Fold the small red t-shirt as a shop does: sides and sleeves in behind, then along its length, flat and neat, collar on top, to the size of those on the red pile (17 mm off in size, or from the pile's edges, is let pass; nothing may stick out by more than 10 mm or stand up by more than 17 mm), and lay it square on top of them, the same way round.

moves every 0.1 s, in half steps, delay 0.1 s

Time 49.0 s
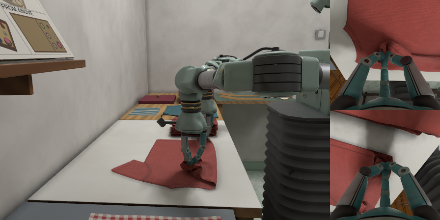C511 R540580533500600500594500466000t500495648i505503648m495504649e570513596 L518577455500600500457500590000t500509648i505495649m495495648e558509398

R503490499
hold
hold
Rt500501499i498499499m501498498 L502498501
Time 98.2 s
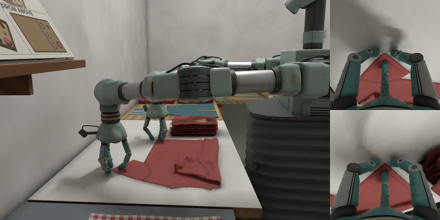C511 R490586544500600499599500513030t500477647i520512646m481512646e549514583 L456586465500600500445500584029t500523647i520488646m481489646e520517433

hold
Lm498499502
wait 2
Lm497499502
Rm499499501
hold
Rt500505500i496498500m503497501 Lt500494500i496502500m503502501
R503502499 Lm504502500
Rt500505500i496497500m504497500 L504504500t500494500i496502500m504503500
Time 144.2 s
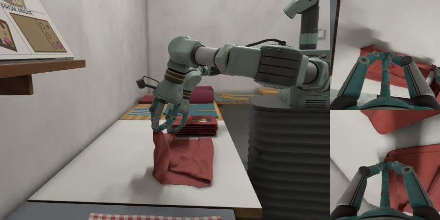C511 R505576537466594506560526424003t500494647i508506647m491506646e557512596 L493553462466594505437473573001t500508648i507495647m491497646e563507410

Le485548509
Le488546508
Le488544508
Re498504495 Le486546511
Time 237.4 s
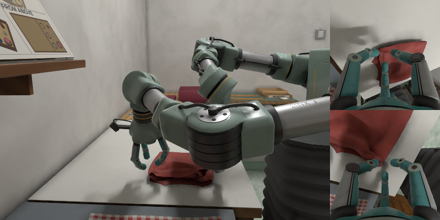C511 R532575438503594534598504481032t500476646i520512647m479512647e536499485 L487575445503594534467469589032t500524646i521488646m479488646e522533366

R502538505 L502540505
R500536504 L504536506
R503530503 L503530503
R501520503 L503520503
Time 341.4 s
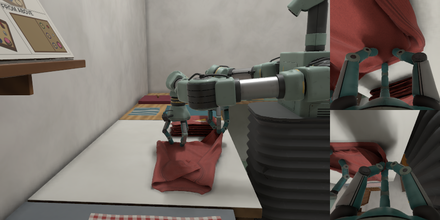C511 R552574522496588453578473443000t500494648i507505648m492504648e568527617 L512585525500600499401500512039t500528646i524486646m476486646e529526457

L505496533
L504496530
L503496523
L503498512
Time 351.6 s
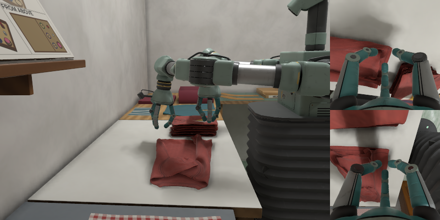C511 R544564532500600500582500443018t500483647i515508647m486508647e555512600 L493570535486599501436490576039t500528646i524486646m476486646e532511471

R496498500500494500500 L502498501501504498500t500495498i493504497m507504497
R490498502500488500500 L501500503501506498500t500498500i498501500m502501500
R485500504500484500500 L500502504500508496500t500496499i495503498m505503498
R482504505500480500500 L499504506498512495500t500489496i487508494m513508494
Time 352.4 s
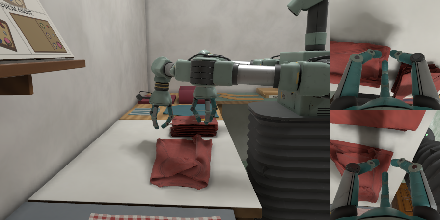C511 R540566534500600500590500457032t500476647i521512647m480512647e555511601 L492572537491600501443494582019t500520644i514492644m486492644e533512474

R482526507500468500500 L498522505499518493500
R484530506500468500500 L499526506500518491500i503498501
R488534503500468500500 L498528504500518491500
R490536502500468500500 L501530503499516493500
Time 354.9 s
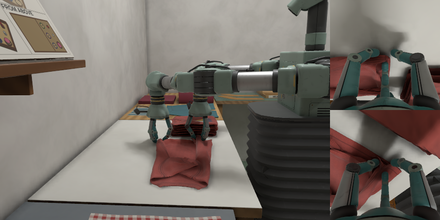C511 R535583535500600499600500492032t500476647i521512647m480512647e556520603 L491585539500600500458500591031t500524646i521488646m479488647e536521484

R501498498503500499500t500504500i497498500m503498500
Rt500505500i495497500m504497500
Rt500505500m504497500
Rt500505500i495497500m504497500
R498498499t500505500i495497500m504497500
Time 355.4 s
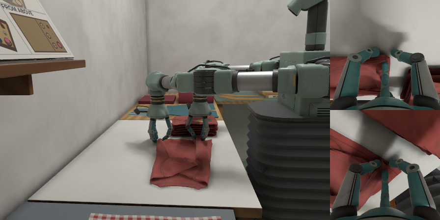C511 R535583535500600500600500492022t500481647i517510647m483510647e555520602 L491585539500600500458500591031t500524646i521488646m479488647e536521484

Rt500505500i495497500m505498500
Rt500505500i495497500m505498500
Rt500505500i495497500m505497500
R501496498t500505500i495497500m505497500
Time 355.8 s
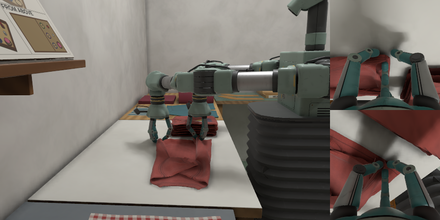C511 R535583536500600500600500492010t500487647i511506647m488507647e555520602 L491585539500600500458500591031t500524646i521488646m479488647e536521484

Rt500505500i494497500m505497500
Rt500506499i494497499m505497499
Rt500506499i493496499m506496499
Ri492495498m507496499
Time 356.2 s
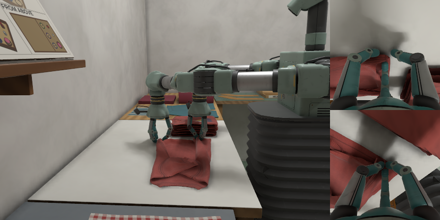C511 R535583536500600500600500492003t500491648i508505649m491505648e555520602 L491585539500600500458500591031t500524646i521488646m479488647e536521484

Rt500504498i495497497m504497498
Rt500513493i484490489m515491490
Rt500522488i473484480m526485481
Rt500527483i467481473m532482474
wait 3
L503498497
L503502497
L503504497
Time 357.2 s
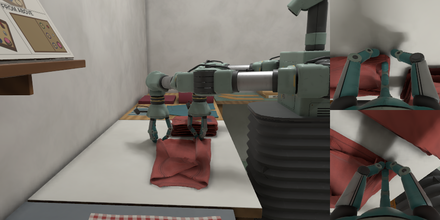C511 R535583536500600500600500492001t500492648i507505649m492505648e555520602 L491586539500600500458500591031t500524646i521488646m479488647e536521484

L503506497
hold
L503504497m499500500
hold
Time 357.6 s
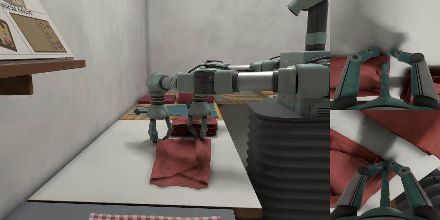C511 R535583536500600500600500492001t500492648i507505649m492505648e555520602 L492586539500600500458500591031t500524646i521488646m480488646e536521484

hold
Lt500495500i496502500m503502500
L504502495m503502501
L506502496i496502500
L507502494t500495500i496502500m502502501
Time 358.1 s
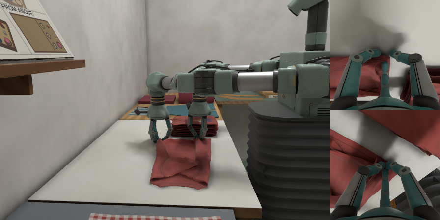C511 R535583536500600500600500492001t500492648i507505649m492505648e555520602 L492586539500600500458500591024t500520646i518490647m483490646e536521484

L507502494i496502500m503502501
L507502494t500495500i496502500m503502501
L506502496t500495500i496503500m503502501
L506502496t500495500i496503500m503502501
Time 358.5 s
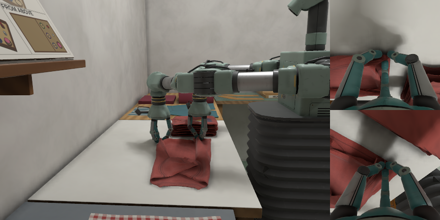C511 R535583536500600500600500492001t500492648i507505649m492505648e555520602 L493586539500600500458500591015t500514646i514492647m486492646e536521483

L506504496t500495500i496503500m503502501
R501498498 L507502494t500495500i495503500m503502501
L507504494t500495500i494503500m503502501
L509504495t500494499i494503499m499500500
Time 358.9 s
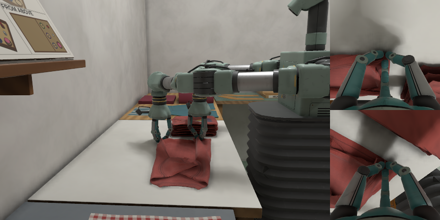C511 R535583536500600500600500492001t500492648i507505649m492505648e555520602 L493586539500600500458500591007t500510647i511494648m490494646e535521482

L508504497t500495499i493504499
L508504497t500498499i494503499m498499500
Lt500489494i487507492m511507494
Lt500481489i477513483m522513487
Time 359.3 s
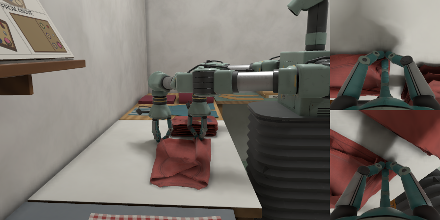C511 R535583535500600500600500492001t500492648i507505649m492505648e555520602 L494586539499600500458499591004t500509648i508495648m490494646e535521481

Lt500474483i470517474m528516479
L505502498t500475484i471517476
Lm526515480
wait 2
R503492497 L505498498
R508486497 L505496498
R512480497501500498500 L505492498501500503500
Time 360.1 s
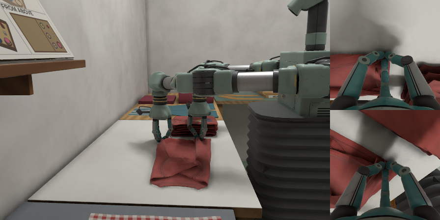C511 R535583536500600500600500492001t500492648i507505649m492505648e555519602 L494586539500600500458500591002t500508648i508495648m492495645e535521481

R514476498 L504488495
R517472497 L502484495500498504500
R519470496501500498500 L502482495500498504500
R522470495499500497500 L502480496
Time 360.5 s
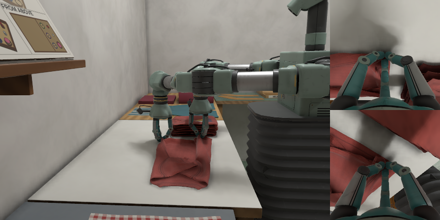C511 R537580535501600500600499492001t500492648i507505649m492505648e555517602 L494585539498600500458499591002t500508647i508495648m492495645e534520479

R525470494500500496500 L502480496500500504500
R527472494500500496500 L502478496500500504500
R529474493500500496500 L500478496502500505500
R535478491500500496500 L501478494502500505500
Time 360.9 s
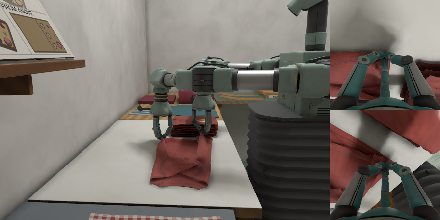C511 R540576535503600500600497492001t500492648i507505649m492505648e556515602 L494582539496600500457498590002t500508647i508495648m492495645e534518478

R538480488501500494500 L501478494501500507500
R541482487501500494500 L499478493
R542484484501500494500 L498478495501500507500
R542486484499500493500 L496478494501500507500
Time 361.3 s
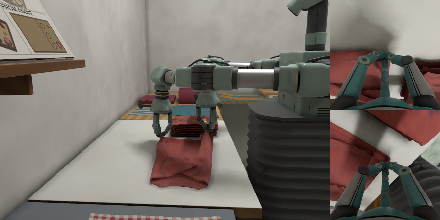C511 R545573534505600500600495492001t500492648i507505649m492505648e555514602 L493579538493600501457496590001t500508647i508495648m493495645e533517476

R542490484499500493500 L496480494500500509500
R540494485495500491500 L494480493500500509500
R540496485492500492500 L494482495
R536498488491500491500 L492482494501500507500
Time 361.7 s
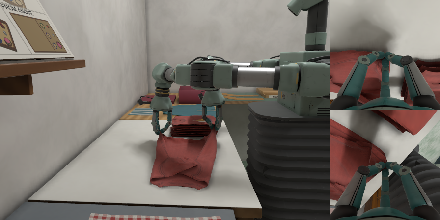C511 R551572532509600499599491492001t500492648i507505649m492505648e555515601 L492577538489599501458494590000t500508647i508495648m493498645e533515475

R534498489491500491500 L492484494501500507500
R532498488491500491500 L492484492501500507500
R528500486491500491500 L492486492
R525500489492500494500 L494488493500500504500m524512481
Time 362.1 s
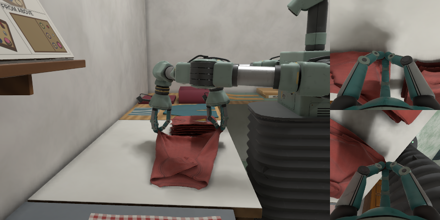C511 R556572530513599494599486492001t500492648i506505649m492505648e555518602 L491575537486599502458492590000t500508647i508495648m493498645e532513474

R522500490494500495500 L495490496500500504500
hold
hold
L502496496
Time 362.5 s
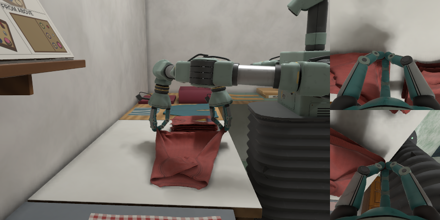C511 R560572528516598491598483493001t500492648i506505649m493505648e556520603 L489573537483599502458492590000t500508647i508495648m493498645e532512473

hold
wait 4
R503494499 L501494498
R503490499 L500490500
R503486499 L499484502501500503500
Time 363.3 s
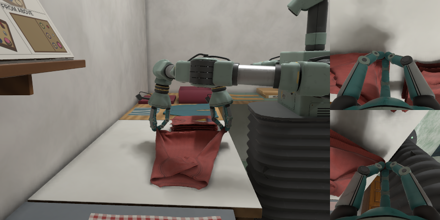C511 R560572528517598490598483493001t500492648i506505649m493505648e556521603 L489573537483599502458491590000t500508647i508495648m493498645e532512473

R503482499500498500500 L501478503
R504480500 L500474504
R505476498 L500472504500500504500
R505476498 L498472505
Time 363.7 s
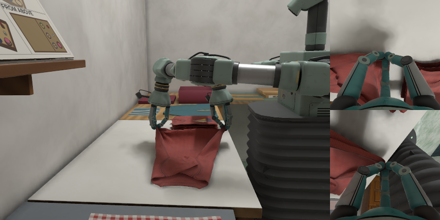C511 R560570528516598490598483493001t500492648i506505649m493505648e556519603 L489571537482598502458491590000t500508647i508495648m493498645e532511473

R503476497 L498472505
R503476499 L498472504
R503478499 L498474504501500503500
R503480499 L499476502
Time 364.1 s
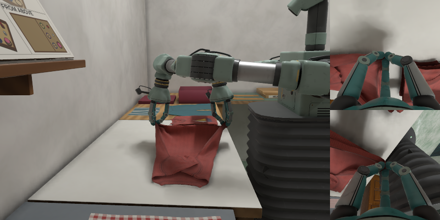C511 R560567528517598490598483494001t500492648i506505649m493505648e556517603 L488567538481598502458490590000t500508647i508495648m493498645e533508475

R503482499 L499480502
L500486500
R503492499 L501492498499500502500
hold
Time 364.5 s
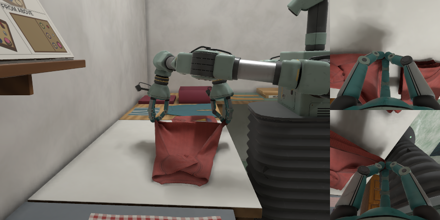C511 R560564529517598490598483494001t500492648i506505649m493505648e556515603 L488564539480598502458490590000t500508647i508495648m493498645e534506476

hold
hold
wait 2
R503496497502500501500 L503496499503500499500
R502494496506500501500 L503494497505500498500
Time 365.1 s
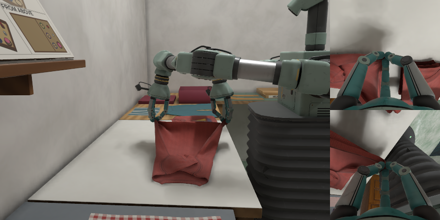C511 R561564529517598490598483494001t500492648i506505649m493505648e556515603 L488564539479598502458490590000t500508647i508495648m493498645e534506476

R502494496510500502500 L505492498510500498500
R499492497513500501500 L506492496512500497500
R499492497514500502500 L509492495513500495500
R498492499517500501500 L511494496514502493500
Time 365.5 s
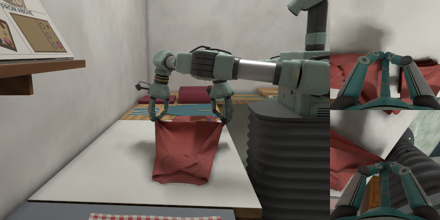C511 R560563529516599495598484493001t500492648i506505649m493505648e554513600 L488563539480598506458486590000t500508647i508495648m493498645e532507473

R498494499519500502500 L514494498517502492500
R496494500519500502500 L514494498518502493500
R493494501521500503500 L518494499518500493500
R490492502521500503500 L521494498518500493500
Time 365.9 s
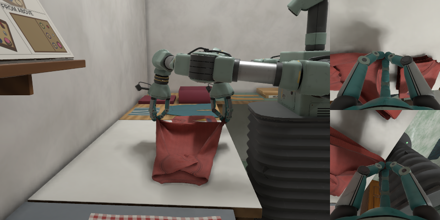C511 R560563529515599504599485492001t500492648i506505649m493505648e552508595 L490563539484598514459480589000t500508647i508495648m493498645e531509467

R489494504523500503500 L524494500521500492500
R488494503523500503500 L524494500521502492500
R487496505524500504500 L526496501522502490500
R484496506524500504500 L528498501521502492500
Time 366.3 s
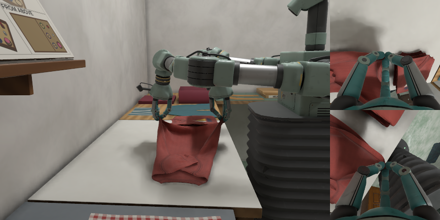C511 R558562530514598514599487490001t500492648i506505649m493505648e551505591 L493562540488597523458474587000t500508647i508495648m493498645e530511462

R485498509525500502500 L530498502521502492500
R483498508523498502500 L530498502521502492500
R483500510521498503500 L529500504517502490500
R483502510519498506500 L531502505514504489500
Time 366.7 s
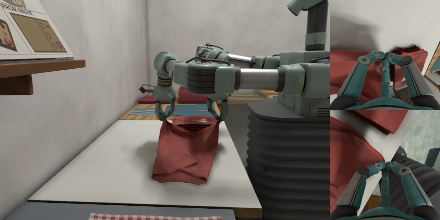C511 R555562532513596527599490489001t500492648i506505649m493505648e549500586 L497562541492594534457466584000t500508647i508495648m493498644e529516456

R481508513516498507500 L532510508508504486500
R480514515516496509500 L533516510507506485500e502536505
R479520517514496508500e496504489 L533520510506506487500e503534508
R478524519511496509500e496510494 L532522512505504489500
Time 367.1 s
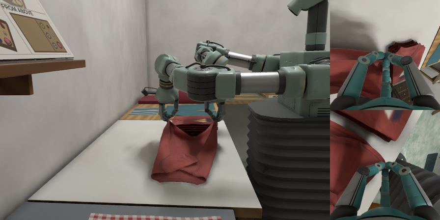C511 R552563534509593536599494489001t500492648i506505649m493505648e549497582 L501563542499592540457464583000t500507647i508494648m494500644e528519454

R479524517509496509500e497514501 L528520510504504491500
R482520516e500506500 L525518509503504493500
R489512510505498504500 L519510506502502495500
L513506501
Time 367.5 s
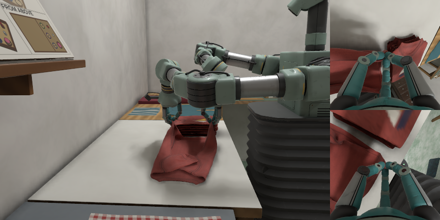C511 R548567537505591541600499491001t500492648i506505649m493505648e548498581 L505567544505591542457464583000t500507647i508494648m493500644e529524455

L507500499501500498500
hold
hold
hold
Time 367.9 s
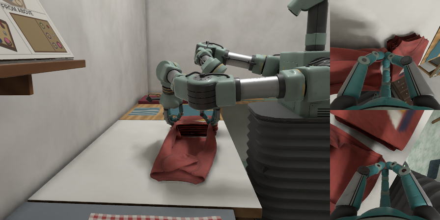C511 R547568538504591542600500492001t500492648i506505649m493505648e548498581 L507568544507590542457464583000t500507647i508494648m493500644e529525455

hold
L500498500
L499498502
hold
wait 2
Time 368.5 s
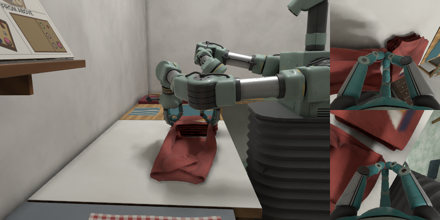C511 R547568538504591542600500492001t500492648i506505649m493505648e548498581 L506568544507590542457465583000t500507647i508494648m493500644e529525455

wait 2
R497500501 L498500499499500502500
R493504506503500499500 L492502499
R490508509 L485506500500498504500
R486512511505502498500 L480508500499496506500
